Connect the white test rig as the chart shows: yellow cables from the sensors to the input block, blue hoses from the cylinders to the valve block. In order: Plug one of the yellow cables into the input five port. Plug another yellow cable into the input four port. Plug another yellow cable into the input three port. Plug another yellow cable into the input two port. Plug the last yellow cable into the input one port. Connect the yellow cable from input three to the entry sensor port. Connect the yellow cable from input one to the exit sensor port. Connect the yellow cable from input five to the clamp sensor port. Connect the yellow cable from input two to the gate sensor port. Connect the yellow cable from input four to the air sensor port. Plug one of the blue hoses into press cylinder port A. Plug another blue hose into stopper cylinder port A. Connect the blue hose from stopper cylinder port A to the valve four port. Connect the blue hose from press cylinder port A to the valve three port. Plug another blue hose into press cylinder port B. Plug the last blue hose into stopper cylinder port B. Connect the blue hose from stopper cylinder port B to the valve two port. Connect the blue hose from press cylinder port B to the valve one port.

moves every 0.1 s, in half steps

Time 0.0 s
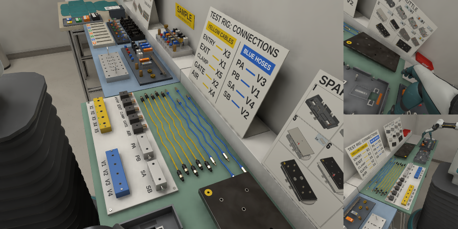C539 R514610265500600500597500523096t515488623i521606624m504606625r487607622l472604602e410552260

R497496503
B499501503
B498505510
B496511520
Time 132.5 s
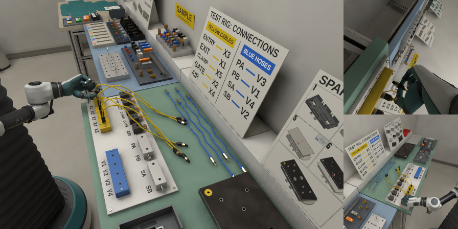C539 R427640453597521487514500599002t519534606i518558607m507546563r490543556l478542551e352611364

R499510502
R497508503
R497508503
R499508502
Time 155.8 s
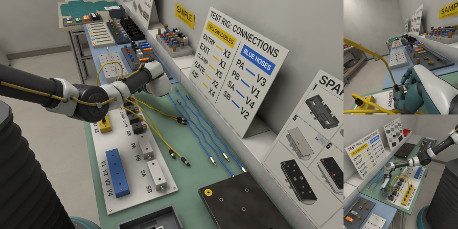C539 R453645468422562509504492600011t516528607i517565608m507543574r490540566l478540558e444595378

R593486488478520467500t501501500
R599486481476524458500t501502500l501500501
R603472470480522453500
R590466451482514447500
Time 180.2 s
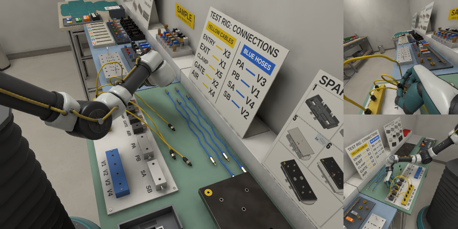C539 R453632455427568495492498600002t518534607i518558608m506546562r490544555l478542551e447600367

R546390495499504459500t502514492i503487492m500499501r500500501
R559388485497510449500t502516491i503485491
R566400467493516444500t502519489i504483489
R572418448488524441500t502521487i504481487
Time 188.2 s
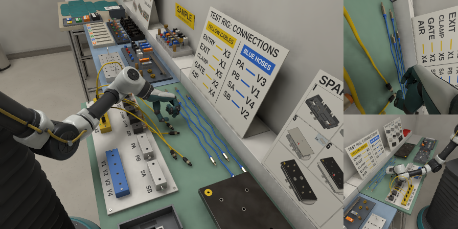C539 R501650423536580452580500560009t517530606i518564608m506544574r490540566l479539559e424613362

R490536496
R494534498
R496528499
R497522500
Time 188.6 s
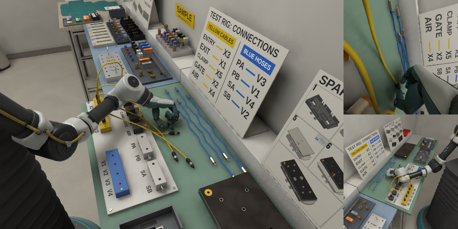C539 R500657422536580452580500559009t517530606i518564608m506544574r490540566l479539559e423613362

R497514500
R497510500
R497504500
hold
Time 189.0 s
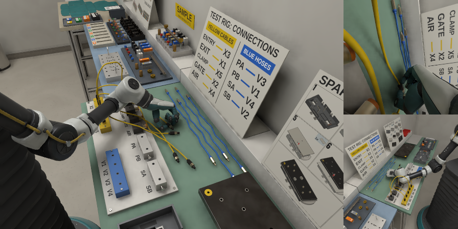C539 R500659422536580453580499559009t517530606i518564608m506544574r490540566l479539559e423613362

hold
Rt501504500i501495500
R496502502
Rt500504500
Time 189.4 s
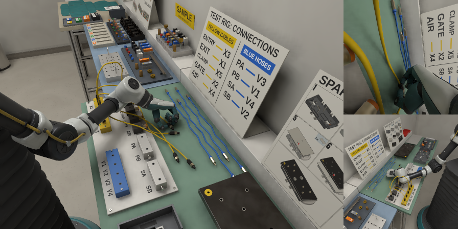C539 R500659423536580453580499559004t517533606i518561608m506544574r490540566l479539559e423613362

R494502500i500495500
Rt500501499i500496499
Rt502509494i502489494m500500497r500500497l500501498
Rt503518489i504483488l500500497
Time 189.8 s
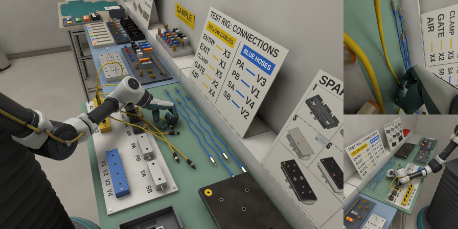C539 R500659423536580453580499559002t518534606i518559607m506544572r490540564l479539558e423613362

R496500499t503520488i504482488m500500497r500500497l501500497
R496494499t503522487i505480487m500500497r500500497l501501498
R496488499m500500497r500500497l501501498
R496478499t502520488i504481488m500500497r500500497l500500498
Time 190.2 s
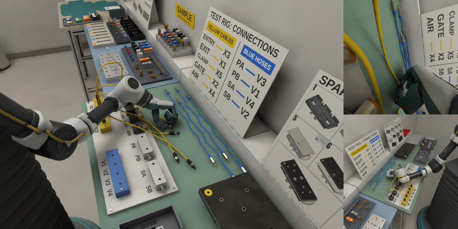C539 R499658423536580452580500560002t518534606i518558608m506544569r490540561l479540555e423613362

R497468500500502500500t502516491i503485491m500500497r500500497l500500498
R498462499t501511494i502489494m500500497l500500498
R498462499t501510495i501490495m500500497r500501497l500501498
R498470499m500500497l500501498
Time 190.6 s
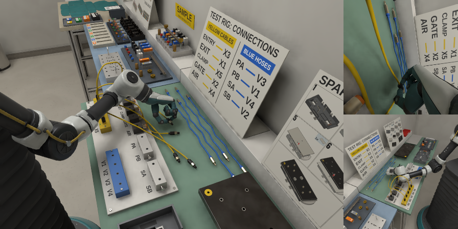C539 R499652423535581452581500559002t518534606i518558608m506544565r490541558l479540552e423613362

R498480499
Ri502490494m500501498r499501499l500501499
hold
R497494500
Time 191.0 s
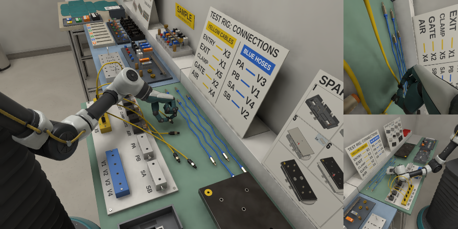C539 R499651423535581452581500559002t518534606i518558608m506545562r490542556l478541551e423613362

Rr500502499
R497496500
hold
R499494502502500501500
R498472509509500511500
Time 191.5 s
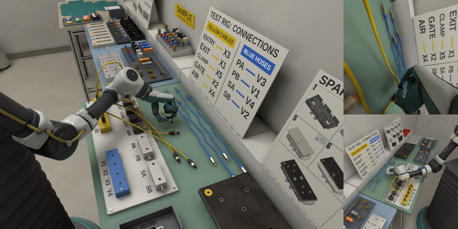C539 R499650423534581453581500559002t518534606i518558608m506545562r490543556l478542551e423613362

R495448517517500523500
R488428526525496535500t501511494i502489494
R478422531527488542500t501510494i502490494
R468416536526478546500t501512493i502488493
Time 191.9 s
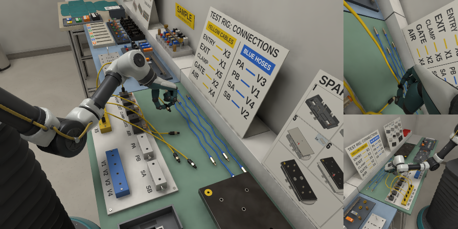C539 R496638429516593468577509563003t518534606i518558608m506545562r490543556l478542551e429611362

R464416538523468547500t502515491i503486491
R461422538520460544500t502517490i504484490
R459430538520456544500t502519489i504482488
R453446539517454544500t503521487i505481486
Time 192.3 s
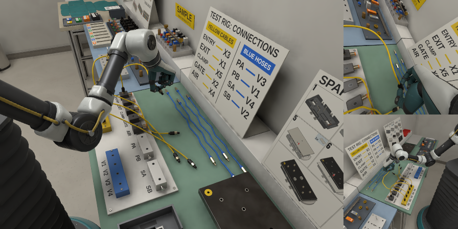C539 R488625437494598482553518583002t518534606i518558608m506545562r490543556l478542551e441606362

R447460539516452546500t503522486i505480486
R440480538516452549500
R436498537519456551500
R433514537519462554500
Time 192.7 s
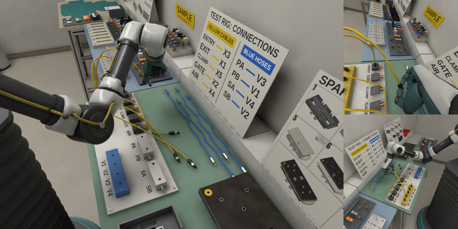C539 R476622445468594487519520596002t518534607i518558608m506545562r490543556l478542551e449600363

R427528537522466557500
R422540535522472559500
R420550534524480561500
R425552528524488555500
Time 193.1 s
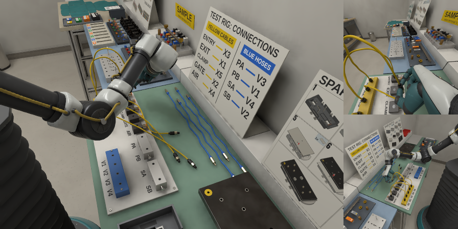C539 R460629452437577491495508600002t518534607i518558608m506545562r490543556l478542551e450599365

R434552524522494548500
R453550514514500533500
R472548508507502519500
R487538502503502508500
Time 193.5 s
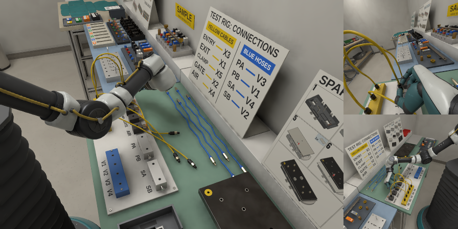C539 R452638455423563496493498600002t518534607i518558608m506545562r490543556l478542551e447600367

R493526499t502518489i504483489
R496512499t501514492i503487492m500501499r500501499l500501499
Rt500510494i502490494
Rr500500499
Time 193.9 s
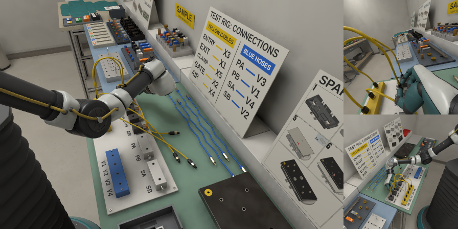C539 R452641455422563496493498600003t518534606i518558608m506546561r490544555l478542550e446600368

Rm500499501r500499500
hold
hold
hold
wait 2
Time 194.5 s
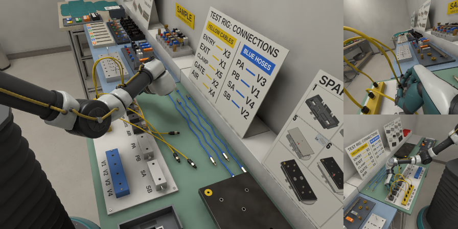C539 R452641455422563496493498600003t517534606i518558608m506545562r490543555l478543550e446600368

R497504500499502502500
R497512500
R497514500499502502500
R498510499
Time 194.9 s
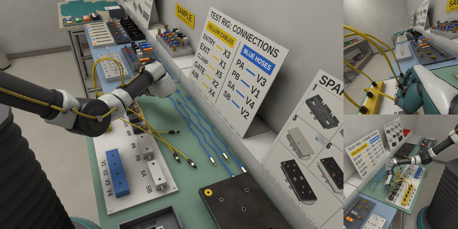C539 R452644455421562497495499600003t517534606i518558608m506545562r490543555l478543550e446600369

R497506497
R497504497
R498504499
hold
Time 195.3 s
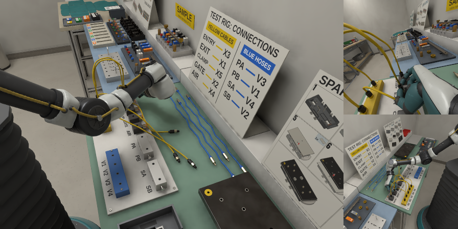C539 R452645455421562497495499600003t518534606i518558608m506545562r490543555l478543550e446600370

R500502497
R500502497t502514493i503487493l500499501
Rt502516491i503485491
Rt502518490i504483490
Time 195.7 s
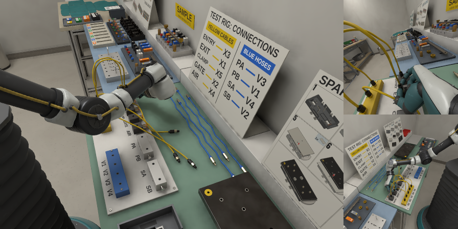C539 R452645455421562497495498600002t518534606i519558608m506545562r490543555l478542551e446599370

Rt502520488i504481488
Rt502522486i504480486
Rt502523485i505479485
R500500497
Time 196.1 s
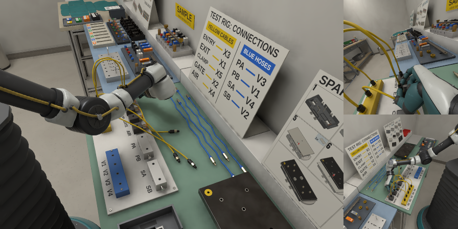C539 R452646455421562497495498600002t518534606i519558608m506545562r490543555l478542551e446599370

R498502496503500500500
R500506494504500501500
R500510494506500500500
R500512494
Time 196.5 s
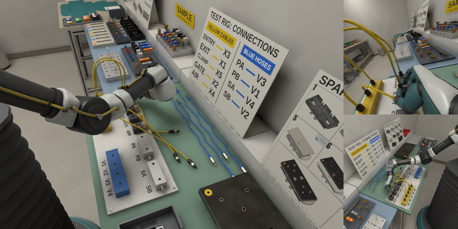C539 R452646455421562499495495600002t519534607i518558608m506545562r490543555l478542551e446599370

R498514493503500500500
R498516490503500500500
R498518490503500500500
R498520490503500500500
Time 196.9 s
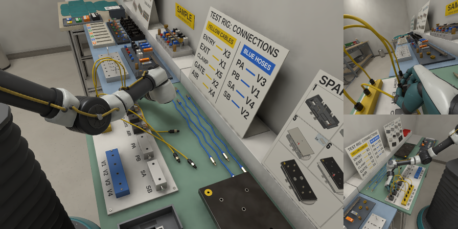C539 R452647455421562501494492600002t521535606i518558608m506545562r490543555l478542551e446599370

R498520490503500500500
R498516490
hold
R498514490
hold
